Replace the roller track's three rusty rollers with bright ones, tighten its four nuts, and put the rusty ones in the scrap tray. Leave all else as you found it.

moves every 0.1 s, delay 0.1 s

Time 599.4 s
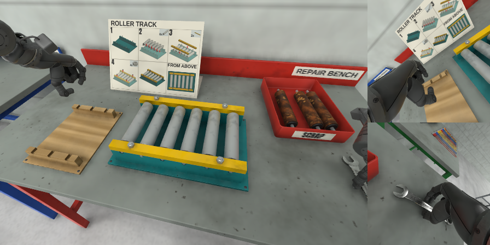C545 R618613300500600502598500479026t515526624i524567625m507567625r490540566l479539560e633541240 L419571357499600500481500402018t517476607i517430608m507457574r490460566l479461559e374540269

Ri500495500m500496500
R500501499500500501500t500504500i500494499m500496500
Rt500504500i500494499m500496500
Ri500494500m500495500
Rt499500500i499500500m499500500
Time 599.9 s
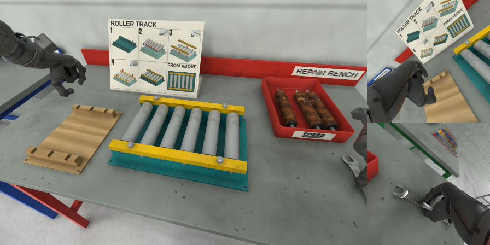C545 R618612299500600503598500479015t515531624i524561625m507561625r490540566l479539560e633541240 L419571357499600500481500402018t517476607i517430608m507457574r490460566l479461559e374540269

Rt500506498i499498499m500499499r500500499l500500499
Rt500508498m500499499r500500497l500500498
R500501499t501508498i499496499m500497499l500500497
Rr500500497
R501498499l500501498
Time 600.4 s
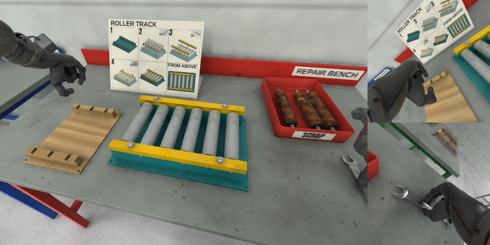C545 R618612300500600503598501479013t515532624i523560625m506560625r490540564l479539557e633541240 L419571357499600500481500402018t517476607i517430608m507457574r490460566l479461559e374540269

R501495499r500501498
R500492499
R500491499m500498499l501500499
R500492499t500503499i500498499r500501498
R500499499t500503499m500498499l500500498
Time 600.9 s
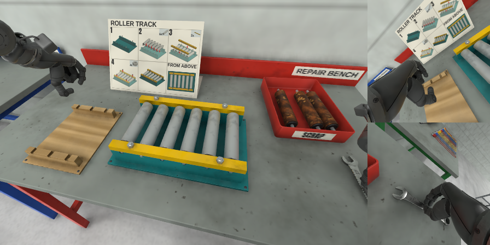C545 R618609300500600503598501479003t516539622i523557624m506557624r490541561l479540555e633540239 L419571357499600500481500402018t517476607i517430608m507457574r490460566l479461559e374540269

R500502499t500504499i500498500m500498500r500501498l500501498
Rt500504499i500498500m500498500r500501498
Rt500504499i500497500m500497500r500501498l500501499
Rt500505499i500497499m500497499r500501498l500501498
Rt499492503i501503501m500503502r500499503l500499503
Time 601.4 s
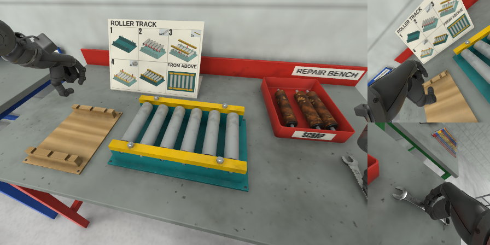C545 R618610300500600502598501479000t516543621i523554624m506554623r490543558l478541553e633540239 L419571357499600500481500402018t517476607i517430608m507457574r490460566l479461559e374540269

Rt499496503i501499501m500499502r500498508l501498507
Rt499498502r500498508
Rt500503500i500496500m500496500
R501497500499500500500t500504500i500496500m500497500
R501494501498500500500t500504499i499498499m500498499r500500499
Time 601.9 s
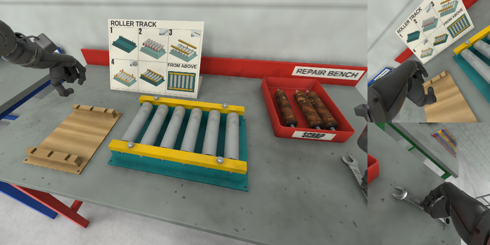C545 R618610299500600502598501479000t515541624i524552625m506552625r490540566l479539559e633540239 L419571357499600500481500402018t517476607i517430608m507457574r490460566l479461559e374540269

R501494501498500500500t501510497i498495498m500495498r500500497l500500498
Rt502514494i498493497m499492496
Rm499493497r500500497l500500497
Rt501512495r500500497
Ri498494498m500496498
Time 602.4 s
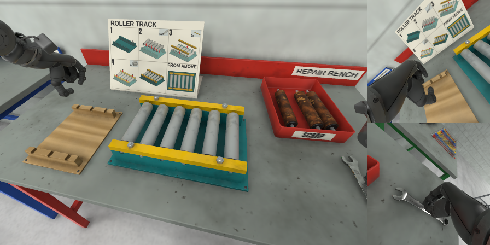C545 R619608300500600500598500479000t515544623i524550625m506550625r490540563l479540557e633539240 L419571357499600500481500402018t517476607i517430608m507457574r490460566l479461559e374540269

Rt501509497i499499500m500495497l500500499
Rt500492502i501514503m499490487
Rt500473505i500534504m498486471r500500501l501500500
Rt498457502i494546500m500492458r500500503l500500502
Rt500463499i491539495m501503465r500501504
Rt501473496m501506483
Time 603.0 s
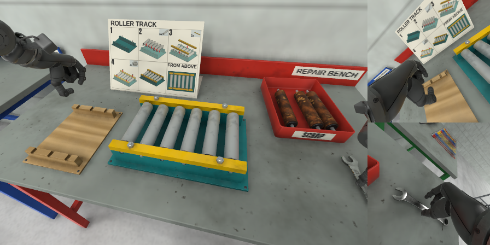C545 R619608300500600500598500479028t515518628i523584629m505537594r490540562l479539556e633539240 L419571357499600500481500402018t517476607i517430608m507457574r490460566l479461559e374540269

Rt500483496r500500502l500500502
Ri499502499m500502498
Rt499500500i499499500l500500502
Rt500509501i499494502
Rt500511501i499489502
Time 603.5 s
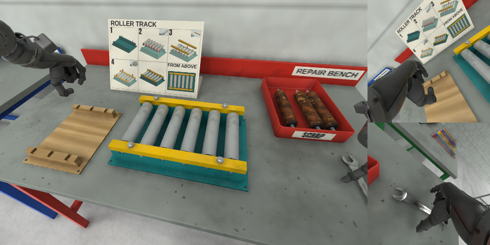C545 R619608300500600500598500479070t515489623i515605624m506544575r490540566l479539559e633539240 L419571357499600500481500402018t517476607i517430608m507457574r490460566l479461559e374540269

Rt500511500i500485498
Rt500509495
Rt500510489i500491490
Rt501511483i501490484
Rt501509487i501490487
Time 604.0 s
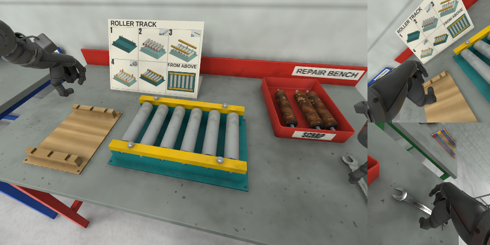C545 R619608300500600500598500479042t515508620i515586621m506544574r490540566l478539560e633539240 L419571357499600500481500402018t517476607i517430608m507457574r490460566l479461559e374540269

Rt501511492i502490493
Rt500506499i499500500
Rt500504499i500497499m500500499r500500499l500500499
Rt500501499i500496499m501500500r500500501l501500500
Rt501502499i501494499r500500501
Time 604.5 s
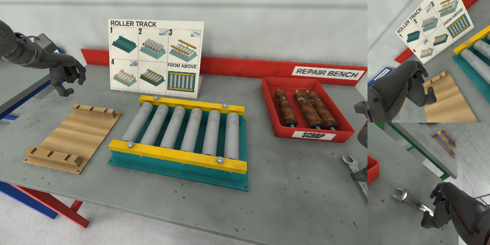C545 R619608300500600500598500479024t516521607i516575608m506544574r490540565l478539559e633539240 L419571357499600500481500402018t517476607i517430608m507457574r490460566l479461559e374540269

hold
Rt500503500i500498500
Rt500501500i500498500m499500500r500500499
Rt500498500i500500501r499500500
Rt500499500i500499500
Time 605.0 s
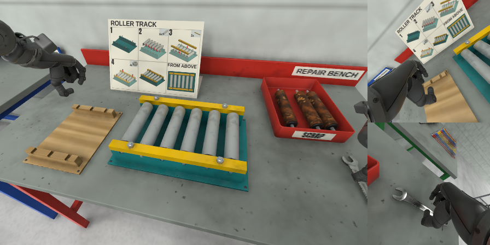C545 R619608300500600500598500479018t517524606i517569607m507544574r490540566l479539560e633539240 L419571357499600500481500402018t517476607i517430608m507457574r490460566l479461559e374540269

Rt500503500i500497499m500500499r500500499l500500499
Rt500503500i500500499m501500500r501500500l500499500
Rt500501500i500501500
Rm500500501r500500501
hold
hold
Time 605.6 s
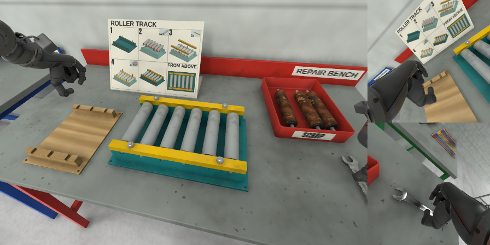C545 R619608300500600500598500479016t517525606i517568607m506544574r490540566l479539560e633539240 L419571357499600500481500402018t517476607i517430608m507457574r490460566l479461559e374540269

R500502499
R500507499
R499511499
R499513499500501500500
R499511500
R500508500
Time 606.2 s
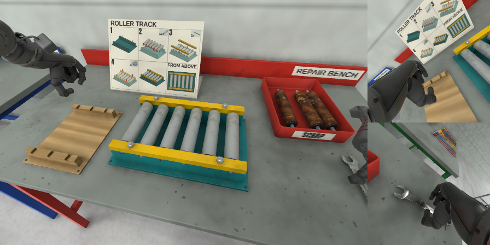C545 R618613300500600500598500478017t517525606i517568607m506544575r490540566l479539560e633541241 L419571357499600500481500402018t517476607i517430608m507457574r490460566l479461559e374540269

R500506499
R500506498
R500504498
R500501499
hold
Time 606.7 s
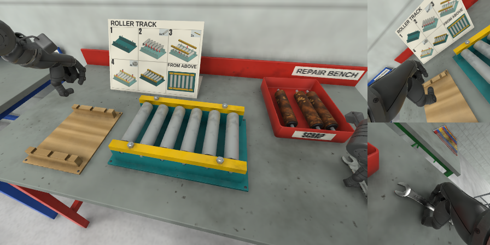C545 R618616300500600500598500478017t517525606i517568607m506544575r490540566l479539560e632543242 L419571357499600500481500402018t517476607i517430608m507457574r490460566l479461559e374540269

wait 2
R500500499
hold
R500501499
hold
R500501500
hold
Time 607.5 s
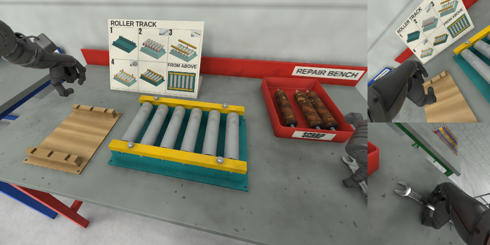C545 R618617300500600500598500478016t517525606i517568607m506544575r490540566l479539560e632543242 L419571357499600500481500402018t517476607i517430608m507457574r490460566l479461559e374540269

hold
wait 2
Rt501504500i500497501
Ri500496501
Rt500504500i500496501
R500501499500500500500t500503500i500496501
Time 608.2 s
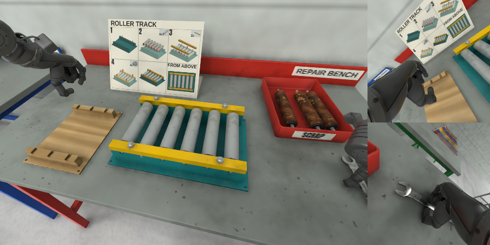C545 R618617300500600500598500478012t518528606i518565607m506544575r490540566l479539560e632543242 L419571357499600500481500402018t517476607i517430608m507457574r490460566l479461559e374540269

Ri500496500
R500500498t500502500i500496500
Rt500503500i500496500
Rt500502500i500501500
Rt500500499i500499499m500500499r500500499l500501499
Rt500502498i500497498m500500497r500500497l500500498
Rl501500497
R500500499i500496499m500500497r500500497l501500497
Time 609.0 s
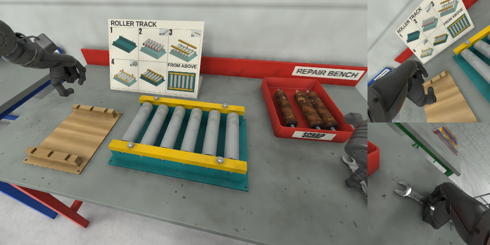C545 R618617300500600500598500478007t517531606i518562607m506544574r490540566l479539559e632543242 L419571357499600500481500402018t517476607i517430608m507457574r490460566l479461559e374540269

Rm500500497r500500497
R500498499t500502500m500500497r500500497l500500498
R500495499m500500497r500500497l500500498
R500491499t500502499m500500497r500500497l500501498
R500489499
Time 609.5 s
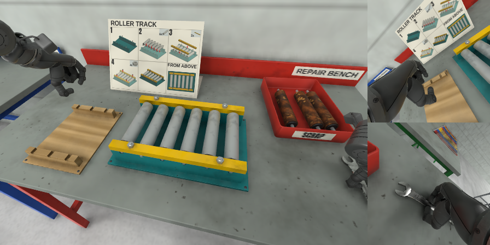C545 R618617300500600500598500478005t518532606i518561607m506544568r490540560l479539555e632543242 L419571357499600500481500402018t517476607i517430608m507457574r490460566l479461559e374540269

R500490499t501503498i501496499m500500497r500501498l500501499
R500493499
hold
Rt500504498m500501500r499502499l500501499
hold
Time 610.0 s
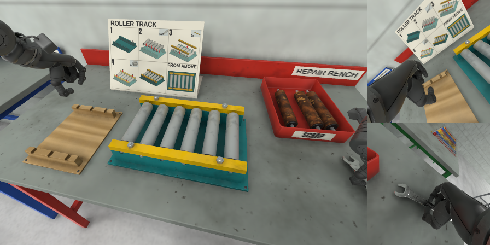C545 R618613300500600500598500478005t518532606i518560608m506544565r491541558l479540553e633542241 L419571357499600500481500402018t517476607i517430608m507457574r490460566l479461559e374540269

hold
hold
hold
hold
hold
R501494501i500495498
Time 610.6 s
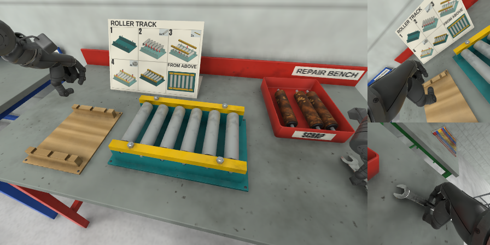C545 R618613300500600500598500478005t518532607i519560608m506545565r490542557l478541552e633542241 L419571357499600500481500402018t517476607i517430608m507457574r490460566l479461559e374540269

R501489503t500505497m500500499r500500499
R501486504t501506497i501494497m500500498l500500499
R500487503r500501499
R501488504t501506497i501495498
R501488505
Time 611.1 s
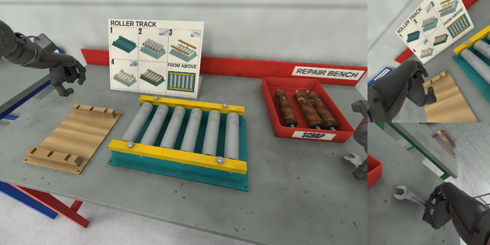C545 R618609301500600500598500478005t518532607i518559607m506545563r490543556l478541551e632540241 L419571357499600500481500402018t517476607i517430608m507457574r490460566l479461559e374540269

R502487506
R501486506
R502486507
R502486508
R502487506e497492504
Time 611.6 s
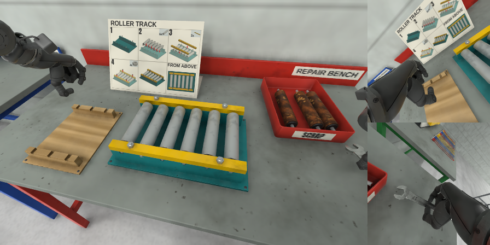C545 R619603305500600500598500478005t518532607i518559607m506545563r490543556l478541551e631538243 L419571357499600500481500402018t517476607i517430608m507457574r490460566l479461559e374540269

R501487504
R500486501
R500487499
R501487499
R501488499
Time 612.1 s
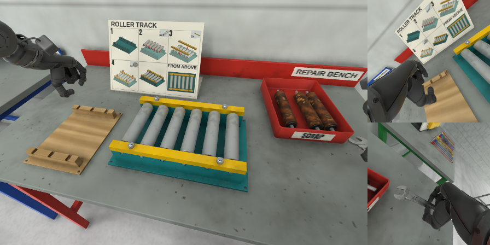C545 R619597307500600500598500478005t518532607i518559607m506545563r490543556l478541551e631536243 L419572357499600500481500402018t517476607i517430608m507457574r490460566l479461559e374540269

R501487499
R500488499
R500492500
hold
hold
